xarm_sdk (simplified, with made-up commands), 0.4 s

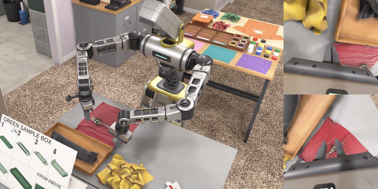R 492 -209 903, -1 0 -100, -50 -87 0, 28. L 508 17 841, 2 -19 -98, 7 -98 19, 2. Base. Camera 1328 688 1952, -67 -44 -59, -58 81 5
right.set_servo_cartesian([492.3, -208.9, 902.8, 179.8, 0.4, -30.1])
right.set_gripper_position(215)
left.set_servo_cartesian([507.6, 16.6, 841.4, 168.8, -0.1, 4.3])
left.set_gripper_position(19)
base.move(0.0, 0.0, 0.0)

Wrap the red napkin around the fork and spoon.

right.set_servo_cartesian([510.1, -231.3, 897.0, 180.0, 0.0, -14.4])
left.set_servo_cartesian([506.7, 16.3, 841.2, 172.1, 0.1, 4.3])
left.set_gripper_position(42)
base.move(-0.1, 0.0, 0.0)
